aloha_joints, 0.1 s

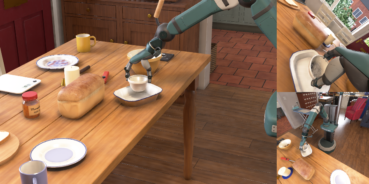R joints -2 31 94 18 0, 689 42 96, -1 0 -100, 100 5 -1, 78, tips 15 2 124, 21 95 125, 4 94 125. Torso joints 480. Camera -53 1678 813, 38 -83 -40, -91 -41 -1
[-0.043, 0.534, 1.644, 0.323, -0.006, 0.81, 0.015, 0.002, 0.124, 0.021, 0.095, 0.125, 0.004, 0.094, 0.125, 0.480]

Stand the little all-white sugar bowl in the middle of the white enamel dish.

[-0.052, 0.556, 1.652, 0.289, 0.000, 0.66, 0.015, 0.018, 0.124, 0.020, 0.085, 0.126, 0.004, 0.089, 0.125, 0.480]
